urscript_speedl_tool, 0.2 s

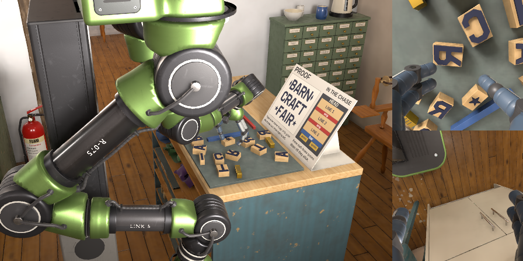R 16 781 667, 26 96 5, 95 -27 18, 126, tips 0 -75 146, 12 74 147, -12 74 147. L 129 793 1442, 0 100 0, -89 0 46, 54, tips 0 36 145, 12 -35 146, -12 -35 146. Base. Camera 876, 0 47 89, 100 1 0

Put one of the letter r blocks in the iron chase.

speedl(in_tool([-0.002, 0.000, 0.000, 0.00, 0.00, 0.00]), a=5) # right
rq_move(0) # right
set_thumb([0.000, 0.000, 0.000]) # right
set_index([0.000, 0.000, 0.000]) # right
set_middle([0.000, 0.000, 0.000]) # right
speedl(in_tool([0.001, -0.001, -0.001, 0.00, 0.00, 0.00]), a=5) # left
rq_move(144) # left
set_thumb([0.000, 0.000, 0.000]) # left
set_index([0.000, 0.000, 0.000]) # left
set_middle([0.000, 0.000, 0.000]) # left
set_base([0.000, -0.100, 0.00])
